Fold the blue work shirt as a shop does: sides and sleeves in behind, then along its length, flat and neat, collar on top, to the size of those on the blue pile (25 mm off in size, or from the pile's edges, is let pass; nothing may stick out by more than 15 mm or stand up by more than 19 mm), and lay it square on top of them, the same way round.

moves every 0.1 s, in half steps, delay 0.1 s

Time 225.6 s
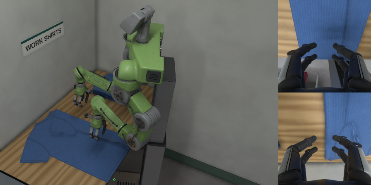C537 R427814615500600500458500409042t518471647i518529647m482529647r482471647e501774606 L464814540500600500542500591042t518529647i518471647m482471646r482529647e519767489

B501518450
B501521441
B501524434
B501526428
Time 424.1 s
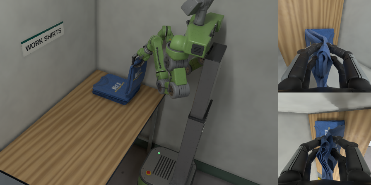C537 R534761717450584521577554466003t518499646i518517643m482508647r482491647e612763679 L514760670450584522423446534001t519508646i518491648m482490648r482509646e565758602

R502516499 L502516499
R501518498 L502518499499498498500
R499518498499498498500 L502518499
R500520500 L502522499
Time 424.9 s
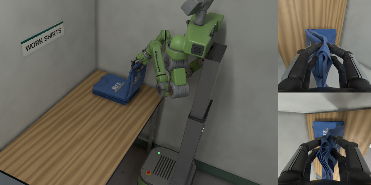C537 R533770718452585521578553467003t518499646i518517643m482508647r482491647e614768677 L513769671451585521422447533001t519508646i518490648m482490648r482509646e566763600

R489522503499500496500 L490522503498498494500
R483522505498500492500 L485522505498500492500
R478520509496500493500 L478520509498500494500
R474520510496500493500 L474522510498500492500
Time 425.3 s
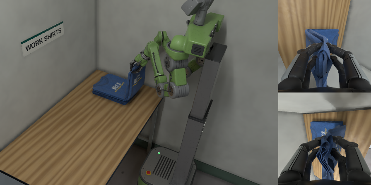C537 R529775719455587519581549466003t518499646i518517643m482508647r482491647e610768679 L510774672455587519420451534001t519508646i518491648m482490648r482509646e564764603

R474520510498500494500 L474522510498500492500
R476520509498500494500 L475520507498500494500
R478520509498500494500 L475520507499500496500
R478518509498500494500 L476520509498500494500r500458470
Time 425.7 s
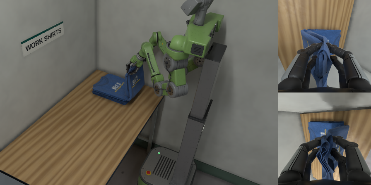C537 R523780722460590517583544465003t518499646i518517644m482508647r482491647e604768682 L504780675459590517417456535001t519508646i518491648m482490648r482509646e561765607

R476520509498500494500 L476520509498500494500
R474520510498500494500 L474520510498500494500
R474520510497500497500 L472520511498500494500
R474518510497500497500 L474520510498500494500
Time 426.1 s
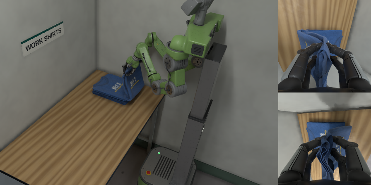C537 R517785725464592515585539464003t518499646i518517644m482508647r482491647e598768685 L498785677464592515415461536001t519508646i518490648m482490648r482509646e557764611

R474520510498500494500 L476520509498500494500
R475520507498500492500 L475518507498500494500
R475518507498500492500 L473518508498500494500
R476518509498500492500 L474518510498500492500
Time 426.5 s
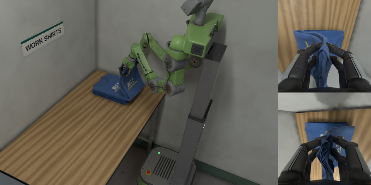C537 R511790727469594513587534464003t518499646i518517644m482508647r482491647e592768688 L492789680468594513413466536001t519507646i518490648m482490648r482509646e552764615

R476518509496500493500 L475520507498500492500
R476518509496500493500 L476518509498500492500
R478516509498500494500 L478518509498500492500
R479516506498500494500 L479516506498500494500
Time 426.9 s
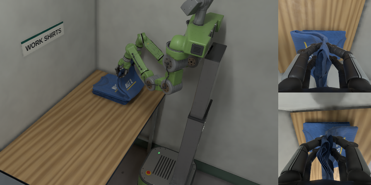C537 R506794730474596511588528463003t518499646i518517644m482508648r482491647e585766692 L486794682474596511411472537001t519507646i518490648m482490648r482509646e547762619

R481516506498500494500 L479516506498500494500
R481516506498500494500 L481516506498500494500
R483514505498500494500 L483514505499500496500
R485514505499500496500 L483514505499500496500r500459471
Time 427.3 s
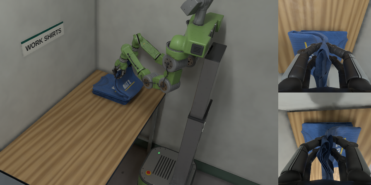C537 R501798731479597509590523462003t518499646i518517644m482508648r482491647e579765694 L482798684478597509410477538001t519507646i518490648m482490649r482509646e543761622

R485514505499500496500 L485514505499500496500
R487512504499500496500 L487512504499500496500
R489510503 L489512503499500496500
R490512503499500498500 L489512503
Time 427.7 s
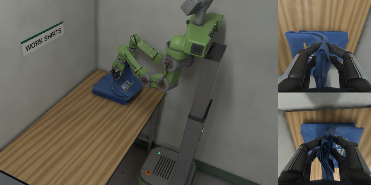C537 R498802733482598508590520462003t518499646i518517644m482508648r482491647e576764696 L478802686482598507410480538001t519507646i518490648m482490649r482509646e539760625

R490508503499500496500 L490510503499500498500
R492508502 L492508502
R492506502498500499500 L492506502501500498500
R496506501 L496506499
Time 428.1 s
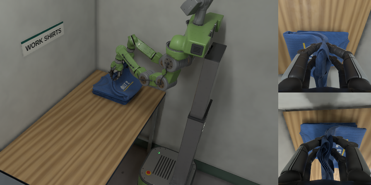C537 R496804734484598507591518462003t518499646i518517644m482508648r482491647e573763697 L476804687483598507409482538001t519507646i518490648m482490649r482509645e537759626

R498502501 L498502499
L499498498500500500500
hold
hold
hold
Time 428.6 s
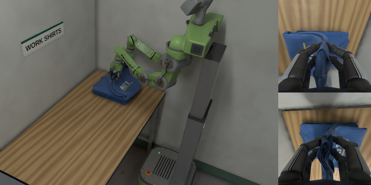C537 R495804734484598507591518462003t518499646i518517644m482508648r482491647e573763697 L475804687484598507409482538001t519507646i518490648m482490649r482509645e537759626

hold
R503496495
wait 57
R503498497 L503498497
R505498496 L505498496 B501500500
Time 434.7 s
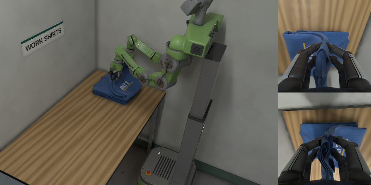C537 R495804734484598507591518462003t518499646i518517644m482508648r482491647e573763697 L475804687484598507409482538001t519507646i518490648m482490649r482509645e537759626

R505498496 L507498496 B502500500
R507498496 L507498496 B503500500
R509500495 L509498495 B504500500
R511500495 L511498495 B506500500
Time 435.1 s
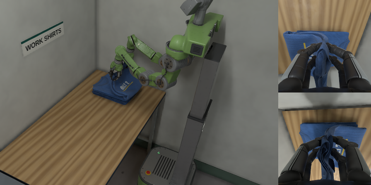C537 R496804733484598507591518462003t518499646i518517644m482508648r482491647e573764697 L476804687484598507409482538001t519507646i518490648m482490649r482509645e536759626

R513498494 L513500494 B507500500
R515498493 L513500494 B507500500
R516498491 L516498491 B508500500
R520498490 L520498490 B509500501
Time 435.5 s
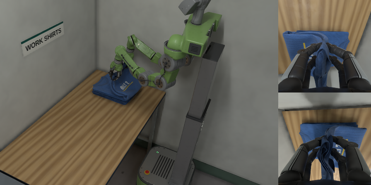C537 R496804734484598507591518462003t518499646i518517644m482508648r482491647e573765697 L475805687484598507409482538001t519507646i518490648m482490649r482509645e536761626

R520498490 L520498492 B510500501
R522500489 L520500490 B511500500
R522498489 L522498489 B512500500
R522498491 L524500489 B512500500
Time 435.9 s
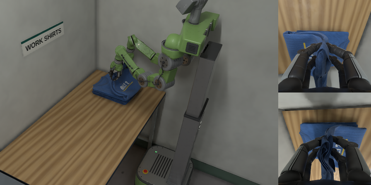C537 R496804733483598507591518462003t518499646i518517644m482508648r482491647e572766697 L476804687484598507409482538001t519507646i518490648m482490649r482509645e534762625

R524500491 L526500488 B513500500
R528498488 L526498488 B514500501
R529498485499502498500 L528498488 B514500501
R528498488 L528498488 B514500500
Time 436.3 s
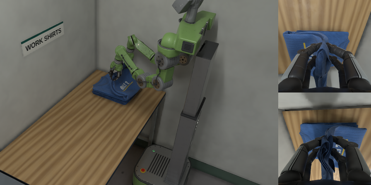C537 R496804734483598507591518462003t518499646i518517644m482508648r482491647e572768697 L475804687484598507409482538001t519507646i518490648m482490649r482509645e533764624

R529500487 L529498487 B515500500
R531500486 L529500487 B516500501
R531498486 L529500487 B516500501
R529500487 L531500486499502498500 B517500500
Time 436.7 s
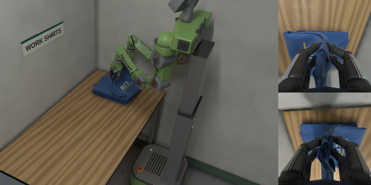C537 R496804734484598507591518461003t518499646i518517644m482508648r482491647e571769697 L475804687483598507409482538001t519507646i518490648m482490649r482509645e530766624

R531500486 L533498486 B517500500
R531498486 L531500486 B517500501
R533498486 L531498486 B517500501
R533498486 L533498486 B517500500
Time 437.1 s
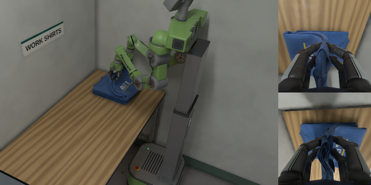C537 R495804734484598507591518462003t518499646i518517644m482508648r482491647e570770697 L475804687484598507409482538001t519507646i518490648m482490649r482509645e528767623

R531500486 L531500486 B516500500
R531500486 L531498486 B517500501
R533498486 L531498486 B517500501
R531498486 L531500486 B516500500
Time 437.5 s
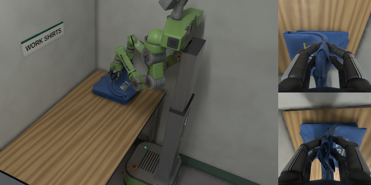C537 R495804734484598507591518462003t518499646i518517644m482508648r482491647e570770697 L475804687484598507409482538001t519507646i518490648m482490649r482509645e525768622

R529500487 L529500487 B516500500
R531500484 L531498486 B516500500
R529500485 L529500487 B515500501
R529500487 L528500488 B515500501
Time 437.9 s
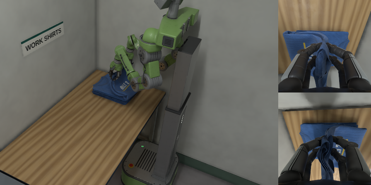C537 R495804734484598507591518462003t518499646i518517644m482508648r482491647e569770697 L475804687484598507409482538001t519507646i518490648m482490649r482509645e522769620

R528498488 L528498488 B515500500
R526498488 L528500488 B514500500
R526500488 L526500488 B513500500
R526500490 L524498489 B512500500
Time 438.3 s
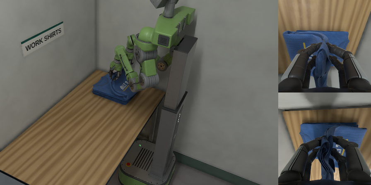C537 R495804734484598507591517462003t518499646i518517644m482508648r482491647e569770697 L475805687484598507409483538001t519507646i518490648m482490649r482509645e519770619

R524498491 L524498491 B512500501
R522498489 L522498491 B511500501
R519500492 L518500490 B510500500
R519500492 L516500491 B509500500
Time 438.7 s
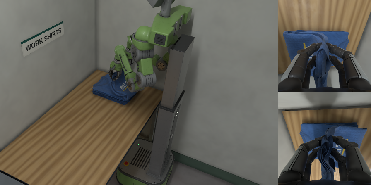C537 R495804734484598507591517462003t518499646i518517644m482508648r482491647e569770696 L475804687484598507409483538001t519507646i518490648m482490649r482509645e516770618

R517498493 L517500493 B508500500
R517500493 L515500493 B507500500
R513498494500502500500 L513498494 B506500500
R511498495 L513498494 B506500500
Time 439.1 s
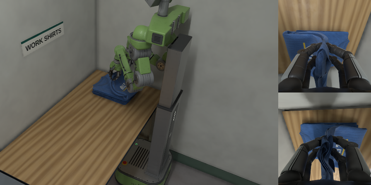C537 R495804734484598507591517462003t518499646i518517644m482508648r482491647e569769696 L475804687484598507409483538001t519507646i518490648m482490649r482509645e515770617

R509500495 L511498495 B505500500
R507500496 L507500496 B503500500
R505498496 B502500501
R505498496 L506498498
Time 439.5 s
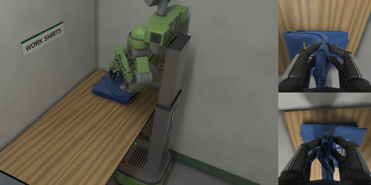C537 R495804734484598507591517461003t518499646i518517644m482508648r482491647e569769696 L475804687484598507409483538001t519507646i518490648m482490649r482509645e514770617

hold
hold
hold
L499500498
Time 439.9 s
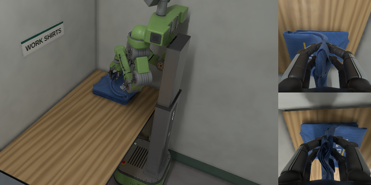C537 R495804734484598507591517461003t518499646i518517644m482508648r482491647e569769696 L475804687484598507409483538001t519507646i518490648m482490649r482509645e514770617

hold
hold
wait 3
R498498501499500498500 L498500501499500498500
R494498502499500496500 L494498502499500496500
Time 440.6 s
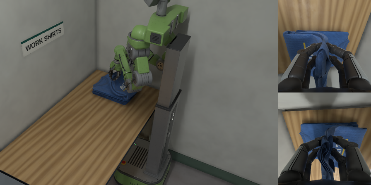C537 R495804734484599507591517461003t518499646i518517644m482508648r482491647e568769696 L475804687484599507409483538001t519507646i518490648m482490649r482509645e513770617

R490500503499500496500 L490498503499500496500
R489500503498500494500 L489498503498500494500
R485498507498500492500 L487500504498500492500
R485498507496500493500 L485498507498500492500
